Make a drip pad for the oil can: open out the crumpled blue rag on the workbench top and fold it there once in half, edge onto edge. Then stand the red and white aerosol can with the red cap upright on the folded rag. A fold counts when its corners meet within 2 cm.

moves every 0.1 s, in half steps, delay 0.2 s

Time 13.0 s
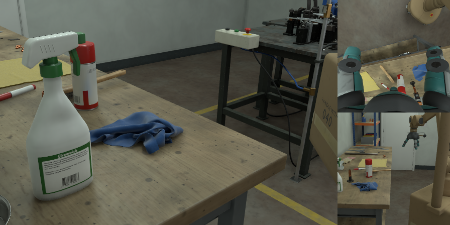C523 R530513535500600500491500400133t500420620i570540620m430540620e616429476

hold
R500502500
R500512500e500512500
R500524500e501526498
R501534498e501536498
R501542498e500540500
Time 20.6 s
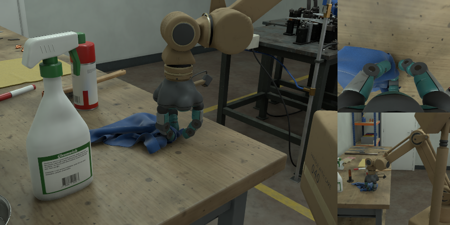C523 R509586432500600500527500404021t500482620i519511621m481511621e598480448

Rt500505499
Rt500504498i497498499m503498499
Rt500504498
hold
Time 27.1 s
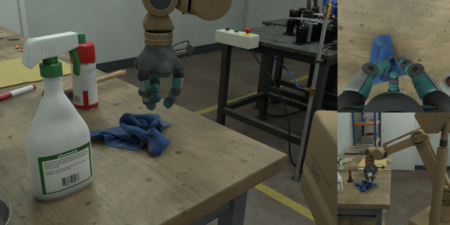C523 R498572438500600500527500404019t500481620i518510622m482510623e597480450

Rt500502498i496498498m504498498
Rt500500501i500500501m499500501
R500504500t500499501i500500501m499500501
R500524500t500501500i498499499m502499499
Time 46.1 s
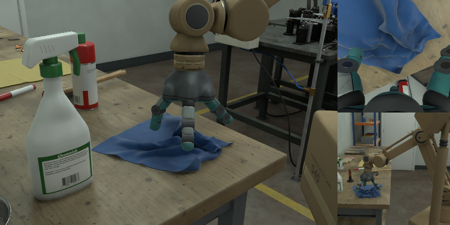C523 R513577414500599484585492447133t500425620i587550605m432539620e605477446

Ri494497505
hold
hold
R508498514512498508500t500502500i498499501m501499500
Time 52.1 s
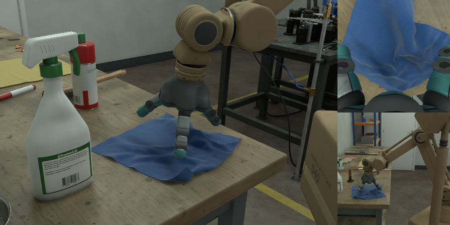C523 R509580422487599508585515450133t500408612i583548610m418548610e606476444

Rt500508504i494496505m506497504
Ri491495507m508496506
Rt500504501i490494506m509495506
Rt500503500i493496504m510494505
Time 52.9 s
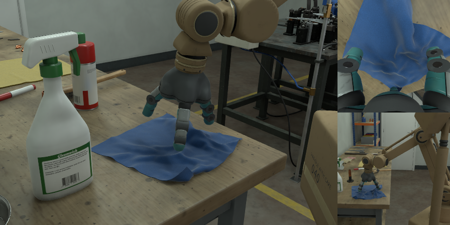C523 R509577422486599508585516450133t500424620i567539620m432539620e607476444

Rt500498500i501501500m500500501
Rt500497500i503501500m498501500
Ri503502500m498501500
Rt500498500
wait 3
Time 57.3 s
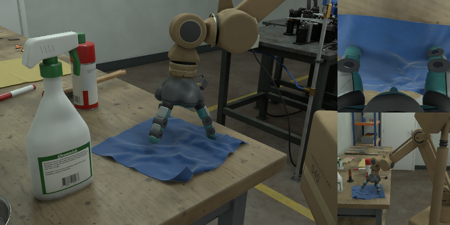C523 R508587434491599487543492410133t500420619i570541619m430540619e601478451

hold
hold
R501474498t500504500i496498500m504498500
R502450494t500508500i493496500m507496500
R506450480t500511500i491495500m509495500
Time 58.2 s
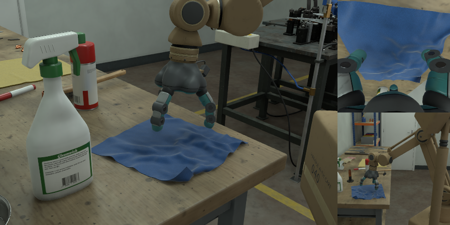C523 R509576427491599487543492410116t500432620i560534620m441534620e606476450

R503496488t500512500i490494500m509495500
Rt500512500i490494500m509495500
Rt500510500i490494500m510494500
Rt500505500i496498500m509495500
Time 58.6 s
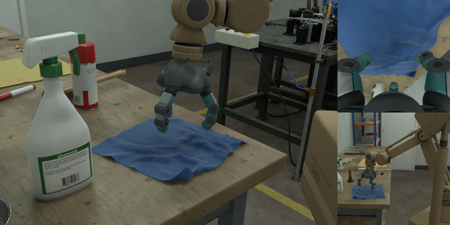C523 R510574421491599487543492410091t500446620i548528620m450529620e608475448

Rt500504500i496497500m504498500
Rt500501500i499499500
R502500494501498498500t500504499i495497499m503498499
R507504474504492490500t500502500i498499500m502499500
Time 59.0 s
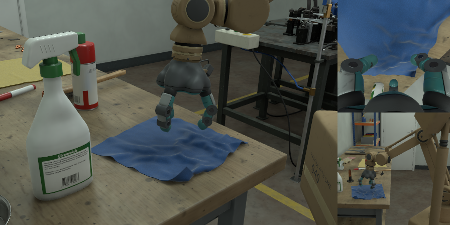C523 R509575421491599487543492410075t500453620i542524620m458524620e608475448

R511508453507488481500t500505500i496498500m505497500
R512508444507486478500t500507500i494497500m507496500
R514508445507484478500t500510500i491495500m509495500
R513508446508484477500t500505500i491495500m505497500
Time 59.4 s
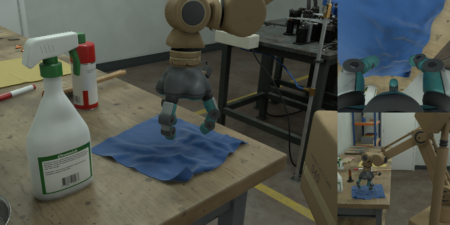C523 R511576414501600491548491413068t500457620i539522620m461522620e604477445

R511508453506488480500t500505500i496497500m505497500
R507504474502494489500t500502500i497499500
Rt500504499i496498498m505497498
Rt500502500i498499500m502499500
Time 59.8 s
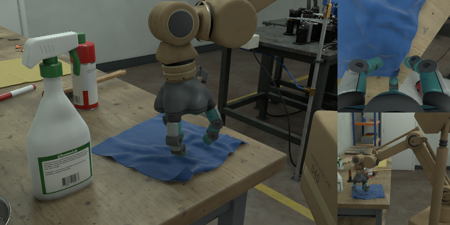C523 R514578403517598496555487417051t500465620i531518620m468518620e597482439

R500500500t500502499i497498499m503498499
R501506498t500500501i500500501m501500501
R503528495501500498500t500499500
R504546493503500499500
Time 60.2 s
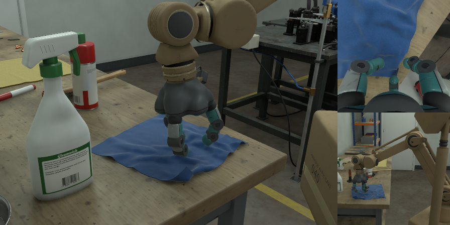C523 R514578403517598496555487417045t500467619i529516619m471517619e597483438

R503544495
R501530498
hold
hold
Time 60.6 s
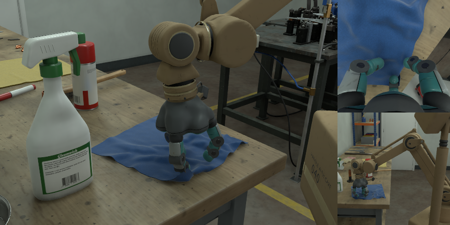C523 R515586401518598497555488417046t500466619i529517620m471517620e594485437

R502500501t500500501
hold
Rt500499501m499501500
R502500497t500495501i503502500m496502500
R505500492t500490500i507504500m493504500
R508500488t500485500i509505500m491505500
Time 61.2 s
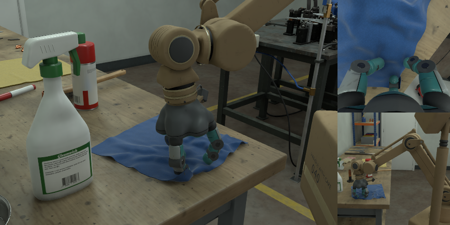C523 R514587402517598497555488417046t500467620i529517620m471517620e593486436

R509500489t500482499i511506500m489506500
R509500489t500480498i511506499m489506499
R508500488500500500500t500479498i511506500m489507500
R508500488t500479497i511506500m489507500
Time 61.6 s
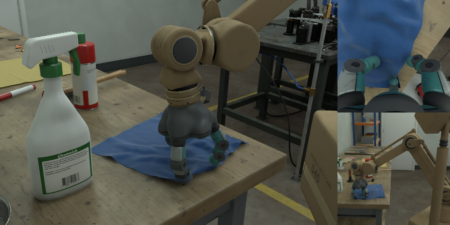C523 R516587399517598497555488417065t500455619i537521620m463521620e594485435

R509498489503500499500t500481497i511507500m489507500
R509498489t500484498i511507500m489507500
R508498488t500496502i511507500m489507500
R508498488t500501503i510506499m490506499
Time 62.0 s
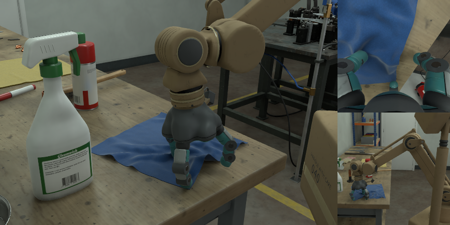C523 R518587397517598498555489417100t500431617i549528620m451528620e595485434

R508498488t500504503m493504499
R507498493
Ri502501500
hold
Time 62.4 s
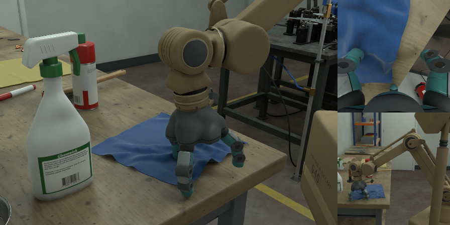C523 R519587394517598499555489417121t500427619i560535620m440535620e595485433

hold
R494468501t500503500i497498500m502499500
R487440501t500507500i494497500m505497500
R467442507t500510500i491495500m508495500
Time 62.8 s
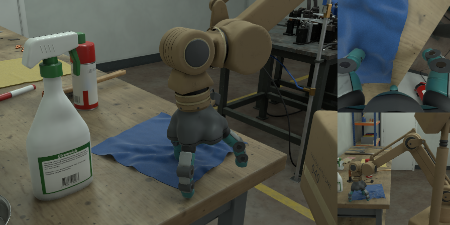C523 R519586394518598499555489417123t500428619i562536620m438536619e596485433

R449458510t500511500i490494500m510494500
R460478508t500511500i490494500m511494500
Rt500512500i490494500m511494500
Rt500512500i489494500m511494500
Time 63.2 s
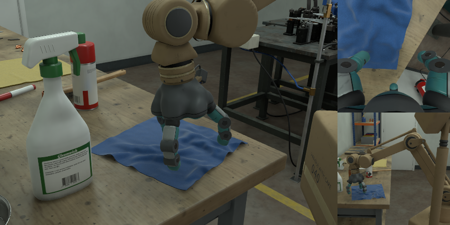C523 R511575395518598499555489417102t500439619i553530620m447531619e596484435

Rt500512500i490494500m510494500
Rt500506500i495497500m505497500
Ri496498499m504497499
Ri499500500m501500500
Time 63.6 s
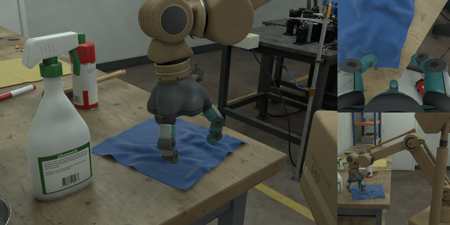C523 R511574396518598499555489417076t500452619i542524620m458524620e595485435

Rt500504500i497498500m503498500
Rt500501500i499500500m501500500
Rt500504499i495497499m505497499
Rt500502500i498499500m502499500
Rt500501500
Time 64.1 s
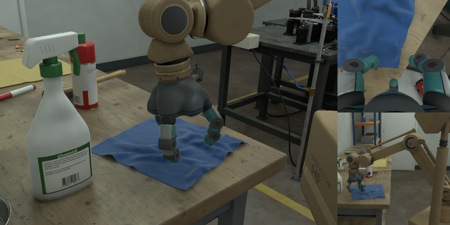C523 R511574396517598499555489417069t500455619i539523619m461523619e595485435

R500500500500498500500
R502502494501488503500t500503500i498499500m502499500
R501506487498478506500t500506500i494497500m506497500
R502508482496472510500t500509500i492495500m508495500
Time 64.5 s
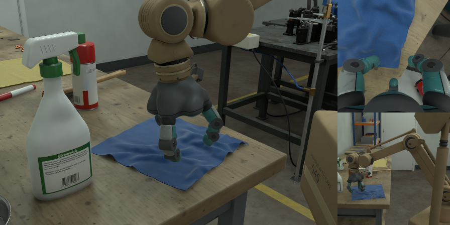C523 R511575395517598499556489418065t500457619i537522619m463522619e595485435

R502508482498470511500t500501500i498499500m502499500
R504508483499468509500t500500501
R502508482497468508500t500502500i499499500m501499500
R502508482496470510500t500505500i496498500m504498500
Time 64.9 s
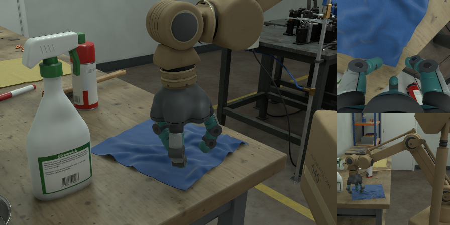C523 R511576392511599501573493432054t500463619i532519619m468519619e596484433

R502508482498470511500
R504508483498470511500t500501500i499500500m501500500
R502508482497470508500t500504498i495497498m505497498
R502504489498480506500t500501500i499499500m501499500
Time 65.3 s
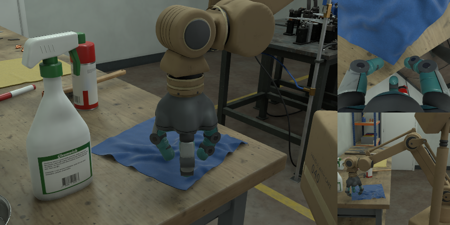C523 R511579388503600501587497452048t500466620i530517619m470517619e597484432

Rt500502499i497498499m503498499
Rt500504499i494497498m505497498
Rt500499501i501501501m499501501
R500500500i502501501m499501501
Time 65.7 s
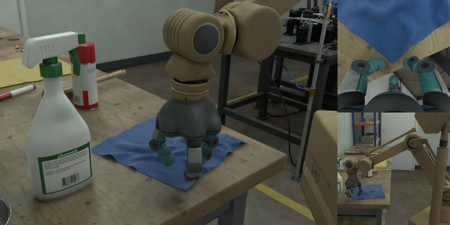C523 R512579386500600500593500462043t500468619i528516619m472516619e599483431

R502518501
R503540499
R503542499
R500530500
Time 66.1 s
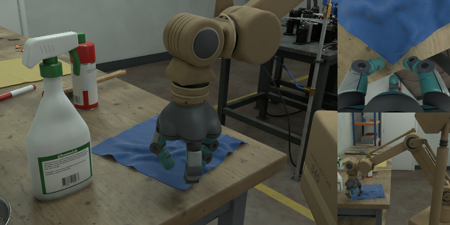C523 R512582386500600500593500462044t500467620i528516619m472516619e598484431

R502516501
hold
hold
hold
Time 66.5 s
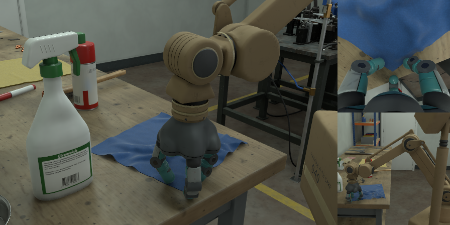C523 R512588386500600500593500462044t500467620i528516619m472516619e596486430

Rt500501500
Rt500505500i497498500m503498500
hold
Rt500505500i496498500m504498500
Rt500505500i496498500m504498500
Rt500505500i496498500m504498500
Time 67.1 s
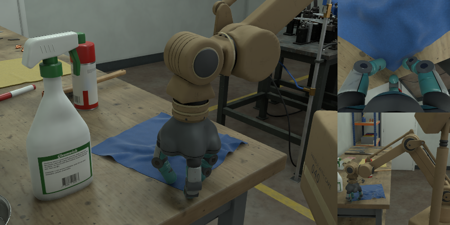C523 R512588386499600500593501462039t500471620i527515619m474515619e596486430

Rt500505500i496498500m504498500
Rt500505500i496498500m504498500
Rt500505500i496497500m504498500
Rt500505500i496497500m505497502
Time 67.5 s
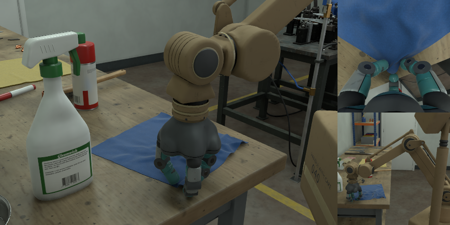C523 R512588386500600500593501462029t500477620i523513620m478513620e596486430

Rt500505500i494497503m506497503
Rt500505500i494497503m507496502
Rt500506500i493496501m506497500
Rt500506500i495497499
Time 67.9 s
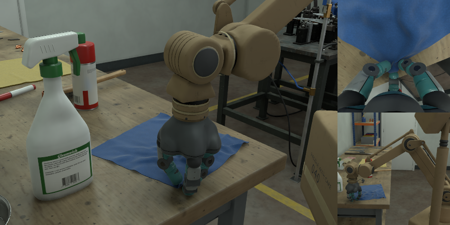C523 R512588386500600500593500462018t500483620i518511622m483510622e596486430

Rt500506499m504498498
Rt500506498i497498499
Rt500505497
hold
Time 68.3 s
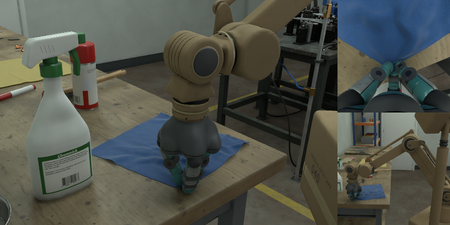C523 R512588386500600500593500462006t500489620i513507622m488507622e596486430

Rt500499500i503502501
hold
Rt500502499i499500500
Rt500508495i491495494m509495494
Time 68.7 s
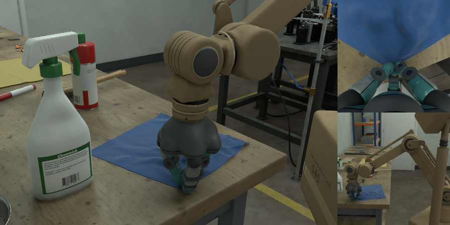C523 R512588386500600500593500462006t500489619i512507621m488507621e596486430

Rt500513491i484491488m516491488
Rt500514489i482490485m518490485
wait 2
Rt500514490
hold
R502492504497500501500
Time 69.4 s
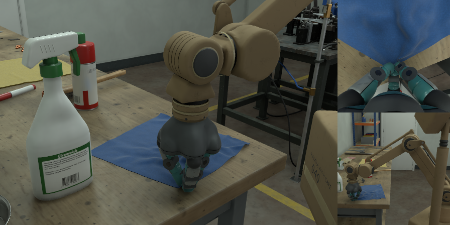C523 R512588386500600500593500462002t500490619i511506620m489506621e596486430

R510468511496500502500
R519450522493500507500
R529448533488500511500
R536458540485500512500
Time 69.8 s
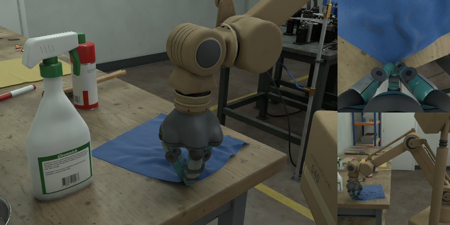C523 R513584387499600498593501462002t500491619i511506620m489506621e598484431

R540466545484500514500
R543472548484500514500
R544480549483500515500
R544488549483500515500
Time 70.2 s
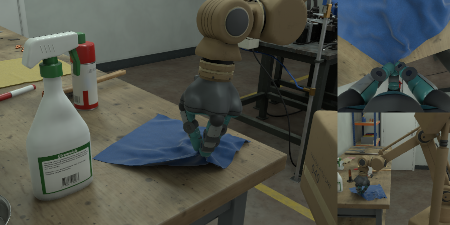C523 R521575396489599487592506462002t500491619i511506620m489506621e612474440

R544498549483500515500
R544508549483500515500
R544516549484500514500
R544522547484500514500
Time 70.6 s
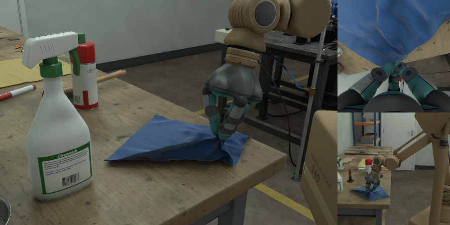C523 R531573407477594474591512461002t500491619i511506620m489506621e627469449

R542530546484500514500
R540534545486500515500
R538536545487500513500
R533532538489500510500
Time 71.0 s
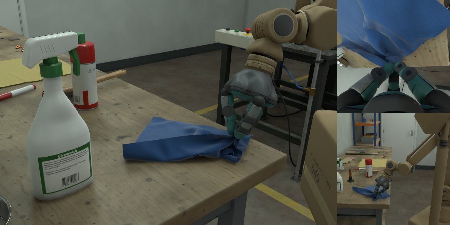C523 R541579417467587463590517459002t500491619i511506620m489506621e635467454

R516516520494500506500
R504504505
hold
hold
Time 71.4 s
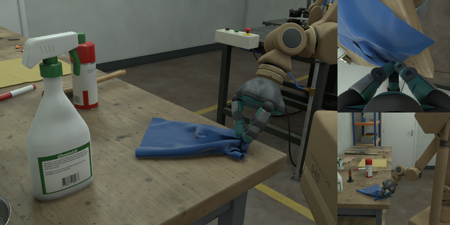C523 R546584424461582457588520458002t500491619i511506620m489506621e634467455

hold
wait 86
R498490506493510493500
R496480514488522485500
R494480517486524484500
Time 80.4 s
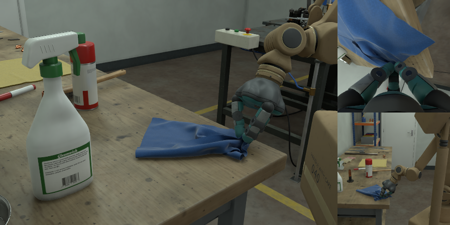C523 R546584424461582457588519457002t500491619i511506620m489506621e634467455

R495484516486524484500
R495490516488526485500
R496496517488526485500
R497504519487526487500
